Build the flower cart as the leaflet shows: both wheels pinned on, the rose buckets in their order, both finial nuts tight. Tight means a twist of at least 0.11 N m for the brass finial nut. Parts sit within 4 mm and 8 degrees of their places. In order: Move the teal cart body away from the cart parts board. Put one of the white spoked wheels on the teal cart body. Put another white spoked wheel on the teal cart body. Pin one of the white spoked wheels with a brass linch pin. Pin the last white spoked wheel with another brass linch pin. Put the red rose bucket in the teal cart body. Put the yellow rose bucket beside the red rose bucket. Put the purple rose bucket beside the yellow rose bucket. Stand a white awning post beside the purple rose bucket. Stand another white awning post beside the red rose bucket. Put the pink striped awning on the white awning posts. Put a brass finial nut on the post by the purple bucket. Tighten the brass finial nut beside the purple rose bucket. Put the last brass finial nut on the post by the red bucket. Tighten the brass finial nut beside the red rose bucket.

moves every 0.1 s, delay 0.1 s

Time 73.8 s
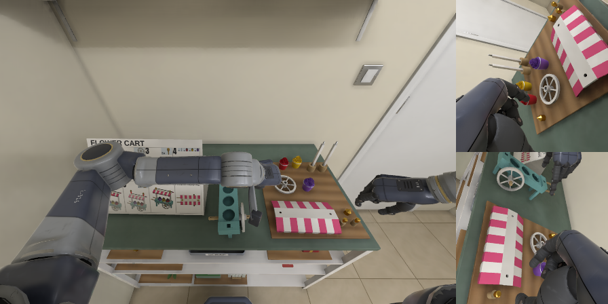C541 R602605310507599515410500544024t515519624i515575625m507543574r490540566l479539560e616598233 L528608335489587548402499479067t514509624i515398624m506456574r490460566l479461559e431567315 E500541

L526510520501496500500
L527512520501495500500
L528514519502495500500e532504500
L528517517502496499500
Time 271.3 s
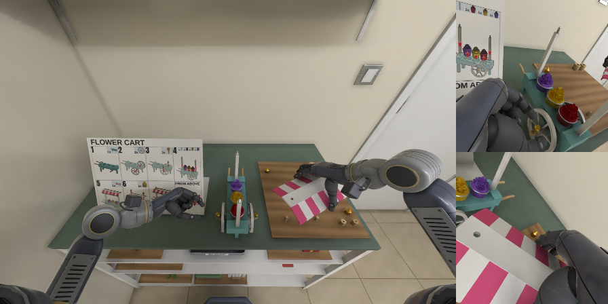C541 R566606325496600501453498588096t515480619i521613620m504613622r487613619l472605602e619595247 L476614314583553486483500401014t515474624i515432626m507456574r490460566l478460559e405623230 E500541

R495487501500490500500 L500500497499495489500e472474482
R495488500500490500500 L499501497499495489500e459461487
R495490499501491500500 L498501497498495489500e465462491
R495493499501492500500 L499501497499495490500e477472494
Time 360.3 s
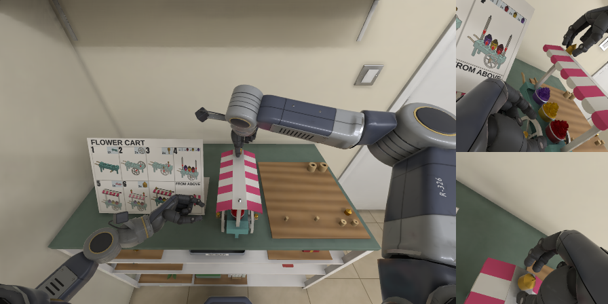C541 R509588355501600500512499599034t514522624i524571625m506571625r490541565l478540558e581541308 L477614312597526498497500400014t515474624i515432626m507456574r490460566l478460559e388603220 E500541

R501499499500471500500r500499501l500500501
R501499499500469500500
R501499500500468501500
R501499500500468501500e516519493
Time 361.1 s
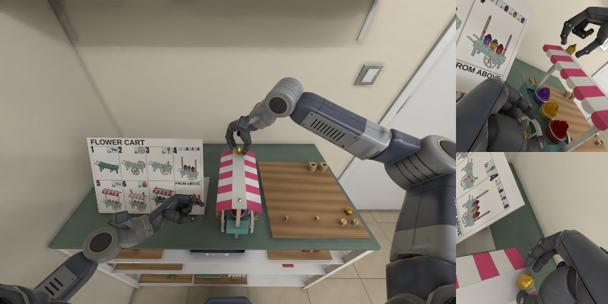C541 R508587355500600500428500569034t514522624i524571625m506571625r490540566l478540559e595555303 L477614313597526498498500400014t515474624i515432626m507456574r490460566l478460559e388603220 E500541

R501500499500468500500
R500500499500468500500
R500500499500468500500
R500500499501468500500e481504511
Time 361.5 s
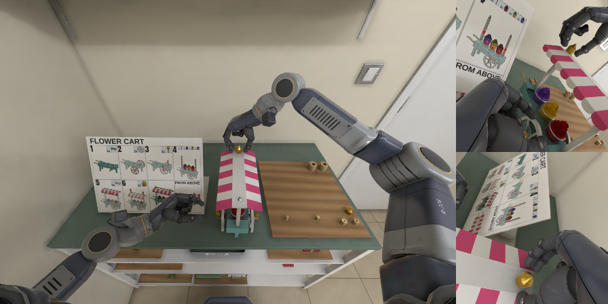C541 R508586355500600500406500533034t514522624i524571625m506571625r490540566l478540559e592561305 L477613312597526498498500400014t515474624i515432626m507456574r490460566l478460559e387602220 E500541

R500499499501468500500
R500499499500468500500
R500501499500467499500
R500499499500468499500
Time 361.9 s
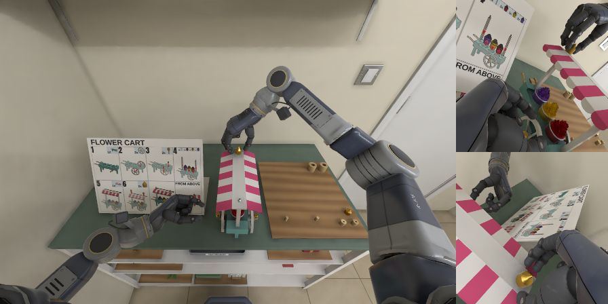C541 R508588355500600500402500478034t514522624i524571625m506571625r490540566l478540559e582563310 L477614312597526498498500400014t515474624i515432626m507456574r490460566l478460559e388603220 E500541

R501499498500469500500e468488510
R501499498501475500500
R501499499501482500500
R501500499500490500500
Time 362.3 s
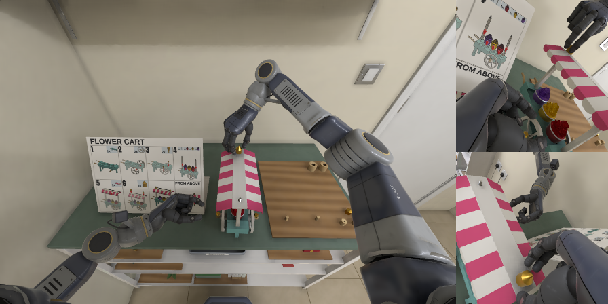C541 R508587355500600500420500440034t514522624i524571625m506571625r490540566l478540559e570559314 L477613312597526498498500400014t515474624i515432626m507456574r490460566l478460559e388603220 E500541

R501501499
R501501499
hold
hold
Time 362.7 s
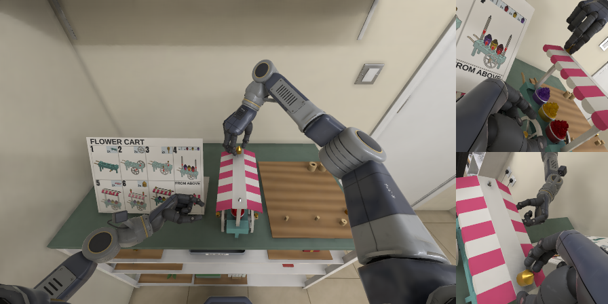C541 R509587355500600500423500436034t514522624i524571625m506571625r490540566l478540559e566558315 L477613312597526498497500400014t515474624i515432626m507456574r490460566l478460559e388603220 E500541

hold
L506496497500501500500t500502500i500499500e494492508
L513493496500502500500e487485516
L518492495501503500500e485485523
L521492495501503500500
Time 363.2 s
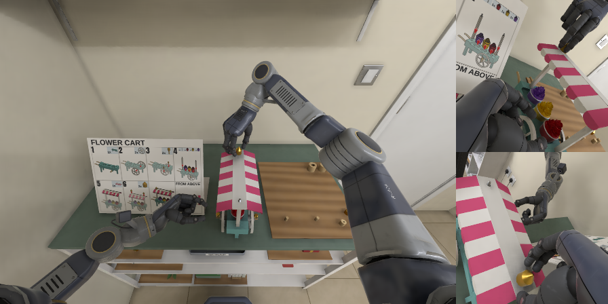C541 R508588355500600500423500436034t514522624i524571625m506571625r490540566l478540559e567559315 L480613312596526496496500400016t515475624i516432626m507456574r490460566l478460559e385600223 E500541

L523492495500502500500
L523492495500502500500
L521495495
L519497496
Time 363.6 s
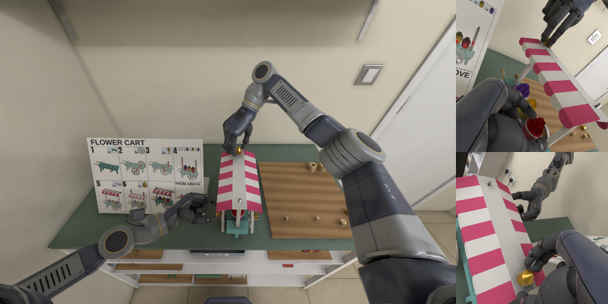C541 R508588355500600500423500436034t514522624i524571625m506571625r490540566l478540559e567559315 L489609310596526492492500400017t515476624i516431626m507456574r490460566l478460559e378593238 E500541

L517499497
L515501497
L513502498
L511503498
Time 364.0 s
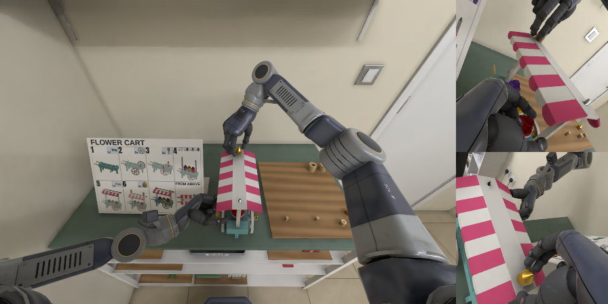C541 R508588355500600500423500436034t514522624i524571625m506571625r490540566l478540559e567559315 L497609308596526492491500400017t515476624i516431626m507456574r490460566l478460559e376580258 E500541

L507504498
L504504498
L503502499
hold
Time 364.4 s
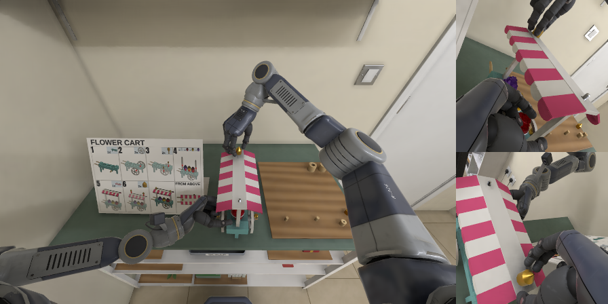C541 R508588355500600500423500436034t514522624i524571625m506571625r490540566l478540559e567559315 L500611308596526492492500400017t515476624i516431626m507456574r490460566l478460559e377579264 E500541

hold
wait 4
L501499499
hold
hold
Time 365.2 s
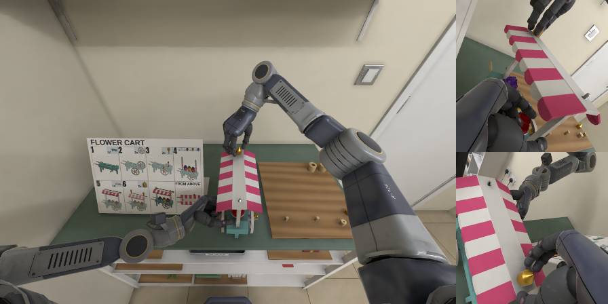C541 R508588355500600500423500436034t514522624i524571625m506571625r490540566l478540559e567559315 L500611308596526492492500400017t515476624i516431626m507456574r490460566l478460559e378579265 E500541

hold
L503500498
L504501498
L506501499
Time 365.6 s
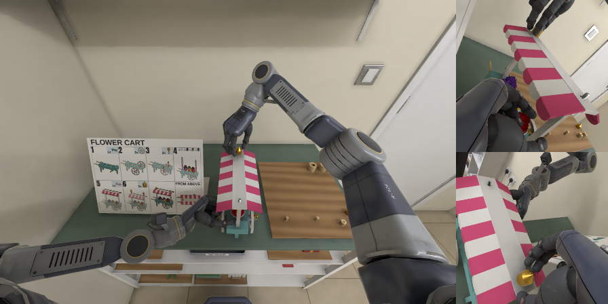C541 R508588355500600500423500436034t514522624i524571625m506571625r490540566l478540559e567559315 L501611308596526492491500400017t515476624i516431626m507456574r490460566l478460559e378579266 E500541

L507501499
L507502499
L507503499
L508503498
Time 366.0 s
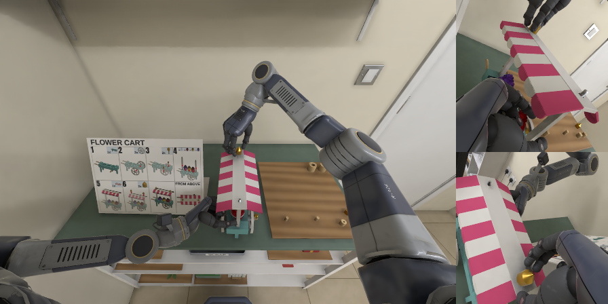C541 R508588355500600500423500436034t514522624i524571625m506571625r490540566l478540559e567559315 L503612308596526492492500400017t515476624i516431626m507456574r490460566l478460559e380579271 E500541

L508502498
L506501499
L504500499
hold
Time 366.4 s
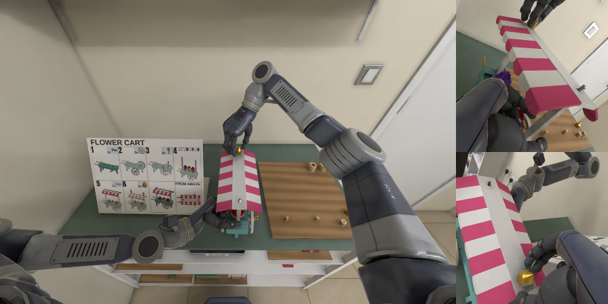C541 R508588355500600500423500436034t514522624i524571625m506571625r490540566l478540559e567559315 L506613308596526492492500400017t515476624i516431626m507456574r490460566l478460559e382580275 E500541

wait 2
Lt500495500i500506500
L499499499
Lt500495500i500506500
Lt500496500i500506500
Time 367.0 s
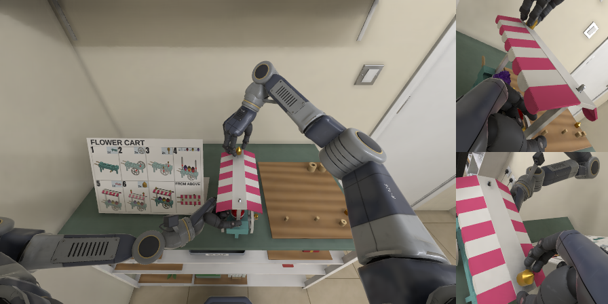C541 R508588355500600500423500436034t514522624i524571625m506571625r490540566l478540559e567559315 L506613308596526492492500400011t515472624i516435626m507456574r490460566l478460559e382580275 E500541

Lt500496500i501506500
Lt500496500i501507500
Lt500496500i501507500
Lt499496500i500507499
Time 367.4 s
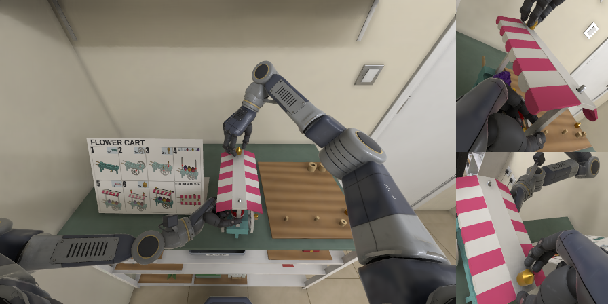C541 R508588355500600500423500436034t514522624i524571625m506571625r490540566l478540559e567559315 L506613308596526492492500400003t515467624i516442626m506456574r490460566l478460559e382580275 E500541

Lt500496499i501506498
Lt501489496i502511495m500500498r500499498l501500498
Lt502483494i503516493m500500497r500500497
Lt502483494i503517493m500500497r500500497l501500497
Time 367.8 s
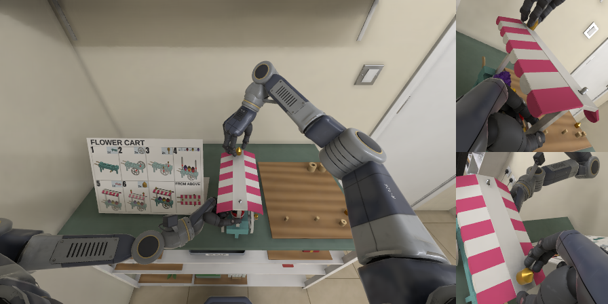C541 R508588355500600500423500436034t514522624i524571625m506571625r490540566l478540559e567559315 L506613308596526492492500400001t515467625i516445626m507456574r490460565l478460559e382580275 E500541

Lt502483494i503518493m500500497r500500497
Lm500500497r500500497l500500498
Lm500500497r500500497l500500498
Lm500500497r500500497l500499498
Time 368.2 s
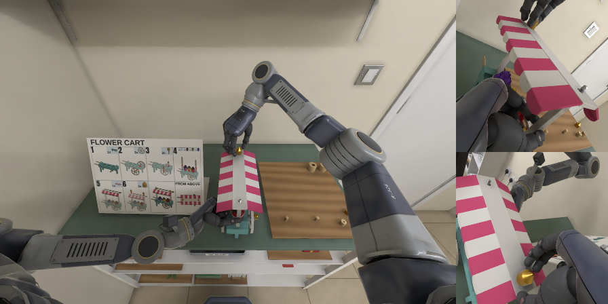C541 R508588355500600500423500436034t514522624i524571625m506571625r490540566l478540559e567559315 L506613308596526492492500400000t516466624i519445626m507456569r490460561l479460556e382580275 E500541

Rt501505500i500497500m500497500
R501500497i500496500m500496500 Lm500500497r500499497l500499498
R501500496t500505500m500496500
R501500497t500504500i500496500m500496500 Lm500500497l500499498
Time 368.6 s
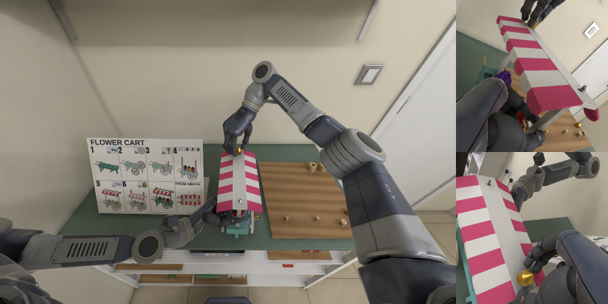C541 R508588355500600500423500436030t515525624i524570625m506570625r490540566l478540559e567559315 L506613308596526492492500400000t516466624i519445626m507456567r490460559l479459554e382580275 E500541

Rt500504500i500496500m500496500
Rt500504500m500496500 Lm500499498r499499499l500499499
Rt500504500i500496500m500496500
Rt500504500i500496500m500496500
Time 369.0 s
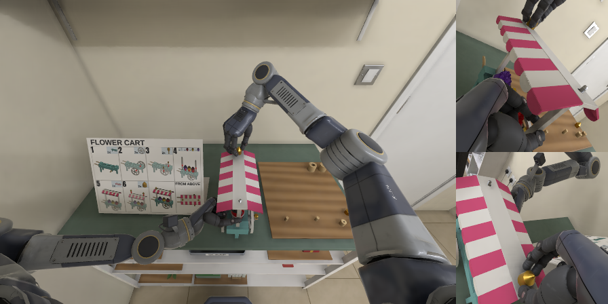C541 R509588354500600500423500436020t515530624i524565625m506565625r490540566l478540559e567559315 L506613308596526492492500400000t516466624i519445626m507456563r490459557l478458552e382580275 E500541

Rt500504500i500496500m500496500 Lt502483494r500498499
Rt500501500i499500500m499500500
Rt500507498i499498499m500498499r500500499l501500500
Rt501514495i499495498m500495497r500500497l501500498
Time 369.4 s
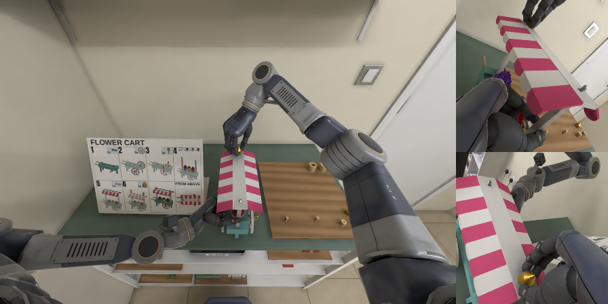C541 R509588354500600500423500436015t515532625i524562625m506562625r490540566l478540559e567559315 L506613308596526492492500400000t517466624i519445626m507455563r490457556l478458551e382580275 E500541

Rt502518494i499492498m500492497
Rr500500497l501500497
Ri498491497r500500497
R501499498500501500500t501515495l500500498
R501499498500504500500r500500497l500500498
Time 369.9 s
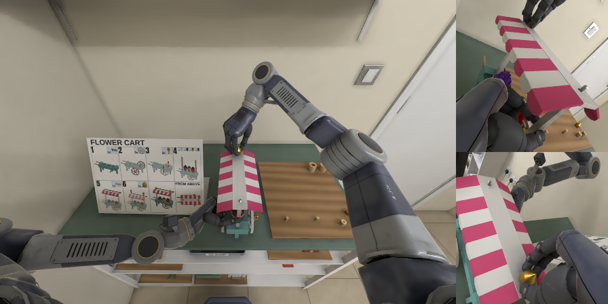C541 R509588354500600500423500436011t515534624i524562625m506561625r490540562l479540556e567559315 L506613308596526492492500400000t517466624i519445626m507455563r490457556l478458551e382580275 E500541

R501499499500507500500
R501499499500510500500r500501497l500501498
R500499498501513500500
R500500498501515500500r500501498l500501498 Lt503483494
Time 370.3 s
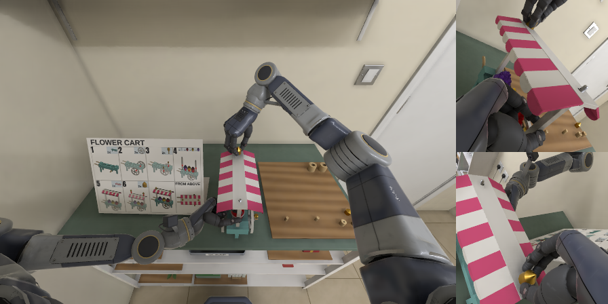C541 R509588354500600500417500444011t514534624i523561625m506561625r490540559l479540554e570561314 L506613308596526492492500400000t517466624i519445626m507455563r490457556l478458551e382580275 E500541

R501500498500516500500
R501499498500515500500
R501499498500515500500t503516495i499492498m500492497r500501499l500501499e515501495
R501499499500515500500
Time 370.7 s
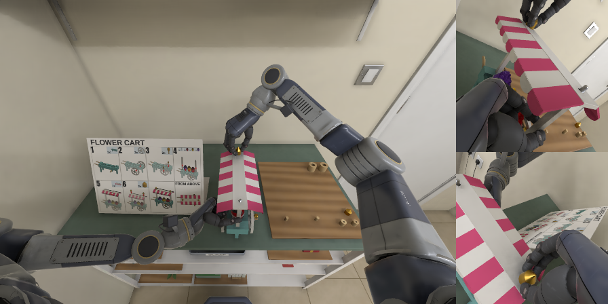C541 R509588354500600500406500465011t514534624i523561625m506561625r490541557l478541552e577563312 L506613308596526492492500400000t517466624i519445626m507455563r490457556l478458551e382580275 E500541

R501499499500515500500
R500499498500515501500r499501499
R500499498501515501500
R501500498501515500500
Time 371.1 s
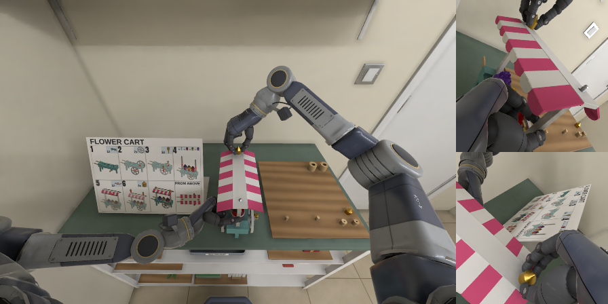C541 R509587354500600500401500487011t515534624i524561625m507561625r490542556l478542551e584563309 L506612308596526492492500400000t517466624i519445626m507455563r490457556l478458551e382579275 E500541

R501500498500515500500e511499494
R500500498500512500500
R500500499500508500500
R500499499500504500500
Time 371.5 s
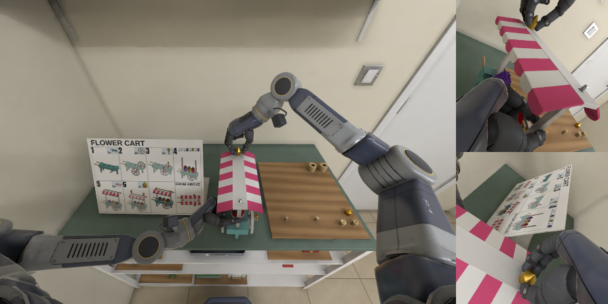C541 R509589354500600500400500509011t515534624i524561625m507561625r489542556l478542551e589564307 L506613308596526492492500400000t517466624i519445626m507455563r490457556l478458551e382580275 E500541

hold
hold
R500499499500504500500
R500499499500507500500
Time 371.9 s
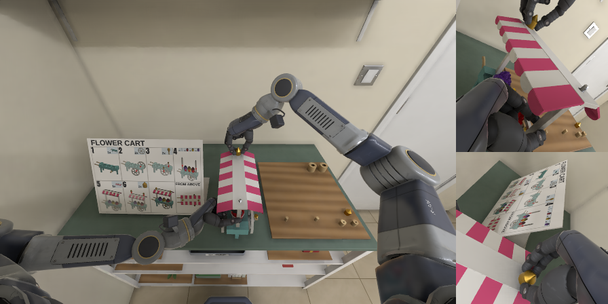C541 R509589354500600500401500512011t515534624i524561625m507561625r489542556l478542551e589564306 L506613308596526492492500400000t518466624i519445626m507455563r490457556l478458551e382580275 E500541

R501500498500511500500
R501500498500514500500e509494495
R500499498500515500500
R500499499500515500500
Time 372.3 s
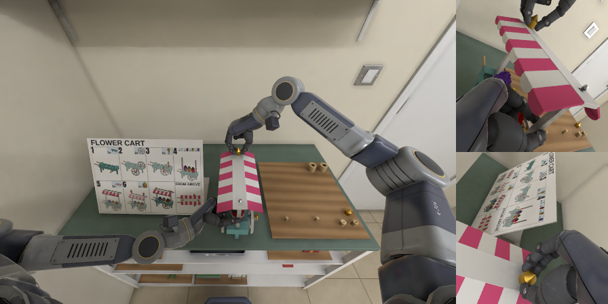C541 R509588354500600500404500528011t515534624i524561625m507561625r489542556l478542551e592563305 L506613308596526492492500400000t518466624i519445626m507455563r490457556l478458551e382580275 E500541

R500500499500515500500
R500500499501515500500
R500499498501515500500
R500499498500515500500 Lt503483494i500518492
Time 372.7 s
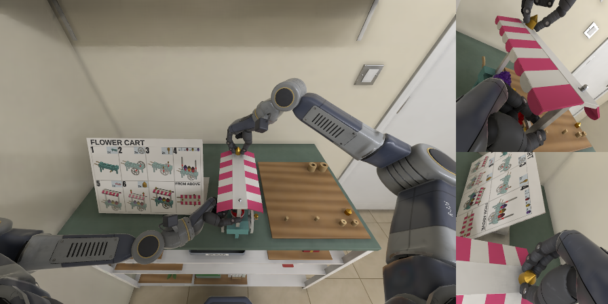C541 R508588354500600500413500550011t515534624i524561625m507561625r489542556l478542551e595560303 L506613308596526492492500400000t518466624i519445626m507455563r490457556l478458551e382580275 E500541

R500499499500515500500e502488498
R500499499500515500500
R500499498500515500500 Li503517493
R500499498500515500500
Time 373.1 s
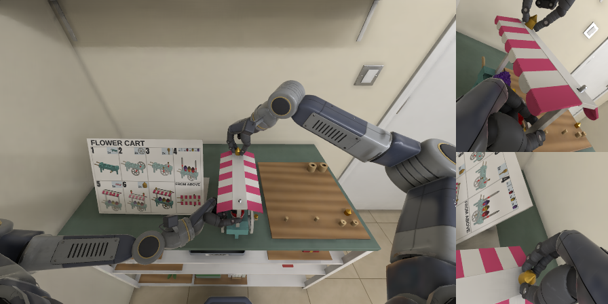C541 R508589354500600500427500568011t515534624i524561625m507561625r489542556l478542551e596556302 L506613308596526492492500400000t517466624i516445626m507455563r490457556l478458551e382580275 E500541

R500499498500512500500
R500499498500508500500
R500500499500504500500t504516494m499492496r500501500
hold
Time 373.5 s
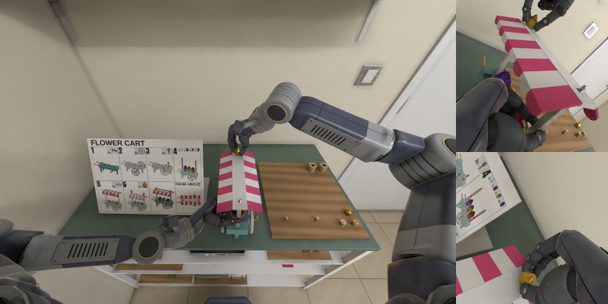C541 R508589354500600500441500580011t515534624i524561625m507561625r489542556l478542551e595553302 L506613308596526492492500400000t517466624i516445626m507455563r490457556l478458551e382581275 E500541

hold
R501499499
R501499498500501500500
R500499498500504500500
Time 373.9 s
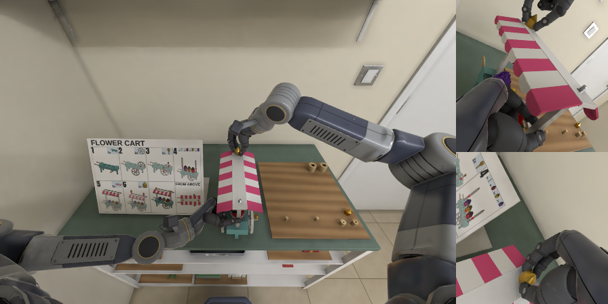C541 R508589354500600500441500581011t516534624i524561625m506560625r490543556l478542551e595553302 L506613308596526492492500400000t517466624i516445626m507455563r490457556l478458551e382580275 E500541

R500499499500507500500e497492500
R500499499500511500500t502515495m500493497
R500499499500514500500
R500499499500515500500
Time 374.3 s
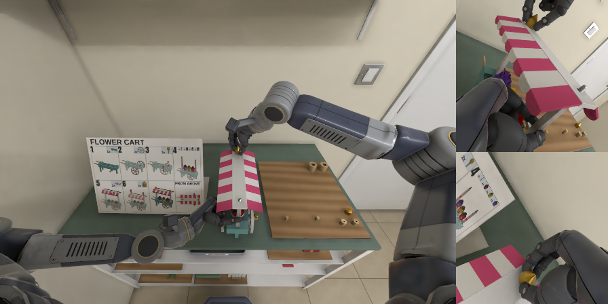C541 R508588354500600500450500587011t516534624i524561625m506560624r490543556l478542551e594549302 L506612308596526492492500400000t517466624i516445626m507455563r490457556l478458551e382579275 E500541

R500499498500515500500
R500499498500515499500
R500499498500515499500e489489504 Lt503484495
R500499499500515500500
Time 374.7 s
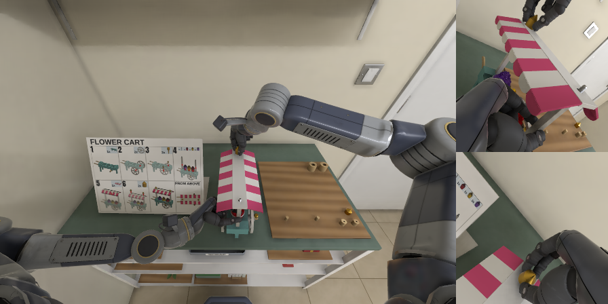C541 R508588354500600500472500596011t516534624i524561625m506560625r490543556l478542551e591545303 L506612308596526492492500400000t517466624i516445626m507455563r490457556l478458551e382579275 E500541

R500499499500515500500
R500499499500515500500
R500499499500515500500
R500499499500515500500e486491505
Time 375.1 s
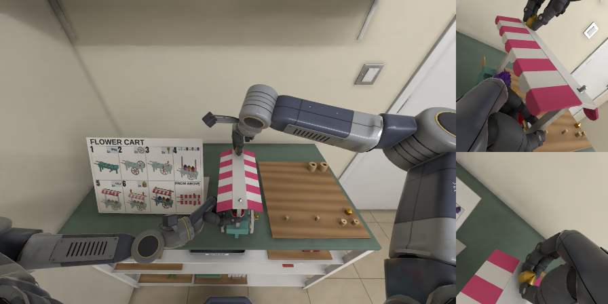C541 R508588354500600500495500600011t516534624i524561625m506560625r490543556l478542551e586542305 L506612308596526492492500400001t516466624i516446626m507455563r490457556l478458551e382579275 E500541

R500499499500515500500 Lt503483494
R500499499500512500500
R500499498500508499500
R500499498500504499500
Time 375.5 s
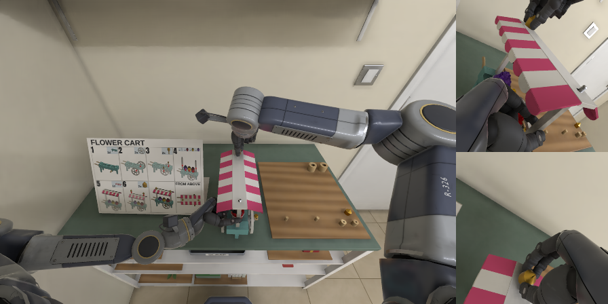C541 R508588354500600500516500599011t515534624i524561625m506560625r490543556l478542551e581540307 L506613308596526492492500400001t516466624i516445626m507455563r490457556l478458551e382580275 E500541

hold
R501499499
Rt501515495i498491496
Rt501511497i499493498m500495498
Rt500504499i500498499m500498499
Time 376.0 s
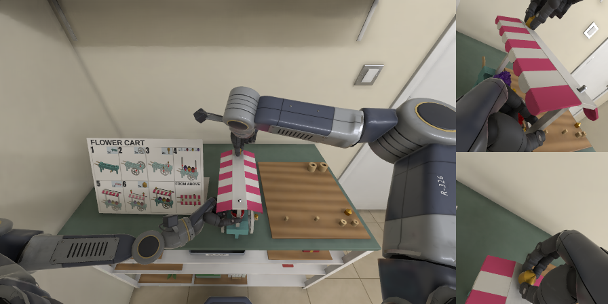C541 R508588354501600500519500598011t515534624i524561625m506560625r490543556l478542551e580539307 L506613308596526492492500400001t516466624i516445626m507455563r490457556l478458551e382580275 E500541

Rt500499500i500501500m500501500
Rt500498500i500503500m500502500
Rt500497500i500504500m500503500
Rt501496500i500504500m500504500
Rt500491500i500508500m500510500r500498503l501498502
Ri500506500m500508500r500499503l500499502
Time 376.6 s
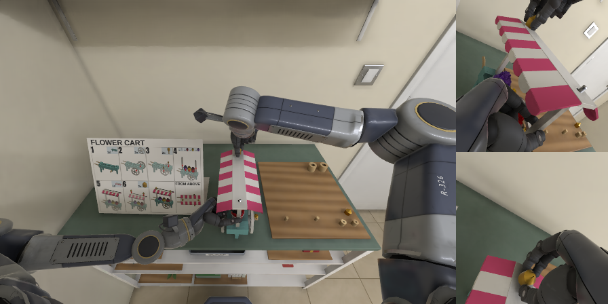C541 R508588354501600500519500598019t515530624i524565625m506564625r490543556l478542551e580539307 L506613308596526492492500400001t516466624i516445626m507455563r490457556l478458551e382580275 E500541

Rr500498507l501498505 Lt502483494
Rl500500504
Rr500500504l500499502
R500499500r500500502l500500502
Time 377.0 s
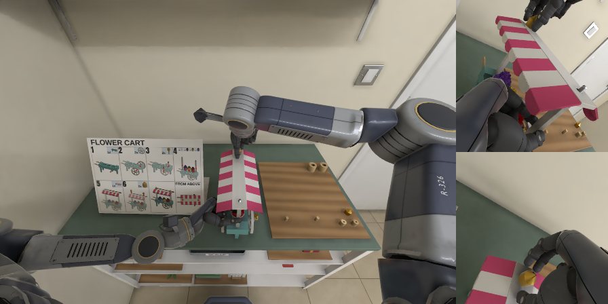C541 R508588354501600500519500598033t515523624i524571625m506571625r490541561l479540555e580539307 L506613308596526492492500400000t516466624i516445626m507455563r490457556l478458551e382580275 E500541

R499498500500499500500r500500502
R499498500500493500500
R500499499500486500500l500500502
R501500499500478501500r500500501e520507493
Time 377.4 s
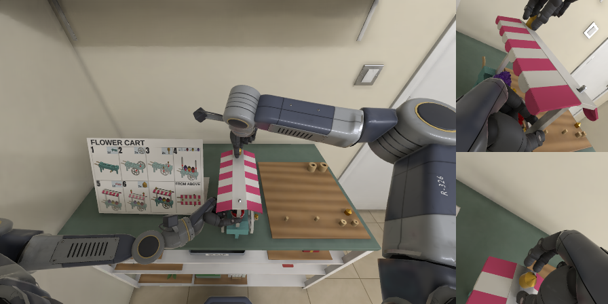C541 R508588354501600500515500599034t515522624i524571625m506571625r490541565l478540558e580540307 L506613308596526492492500400000t516466624i516445626m507455563r490457556l478458551e382580275 E500541

R501500499500471501500
R501499498500468500500l501499501 L501500499
R501499498501468500500
R500500499500468500500e517519493
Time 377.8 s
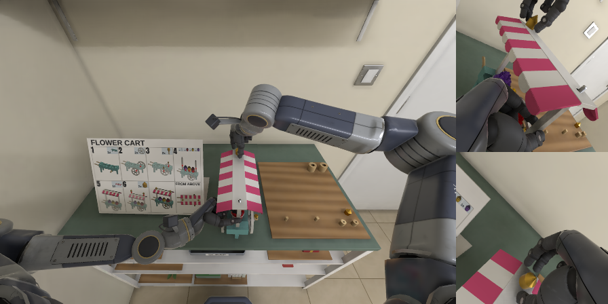C541 R508588354501600500475500597034t515522624i524571625m506571625r490541566l478539560e589545304 L506613308596526492492500400000t516466624i516445626m507455563r490457556l478458551e382580275 E500541

R500500499500468500500
R501499499500468501500
R501499499500468500500
R501500500500468500500e497518504
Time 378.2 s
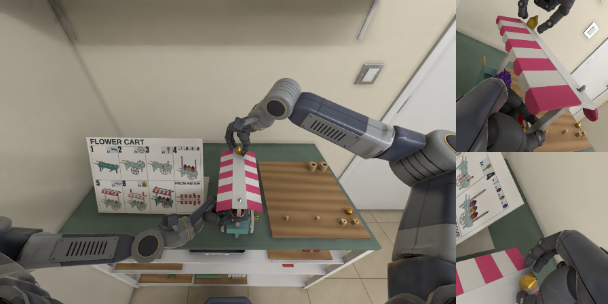C541 R508587354500600500432500573034t515522624i524571625m506572625r490541566l479539560e595553302 L506612308596526492492500400000t516466624i516445626m507455563r490457556l478458551e382579276 E500541

R500500499500468500500
R500500499500468500500
R500500499500468500500
R500500499501468500500e482505511
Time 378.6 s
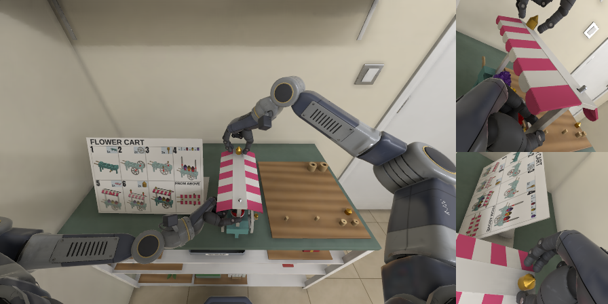C541 R508587354500600500406500533034t515522624i524571625m506572625r490541566l479539560e592561305 L506612308596526492492500400000t516466624i516445626m507455563r490457556l478458551e382579276 E500541

R501499499501468500500
R501499499500468500500
R500500499500469499500
R500500499500474499500
